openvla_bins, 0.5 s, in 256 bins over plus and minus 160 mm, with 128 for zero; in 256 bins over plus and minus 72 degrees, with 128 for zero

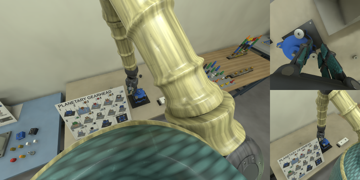R -23 9 825, 0 60 80, -91 -33 24, 28. Base. Head -21 53. Camera 793, 0 -60 -80

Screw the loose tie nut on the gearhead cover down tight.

131 118 136 128 128 128 64 128 128 128 128 128
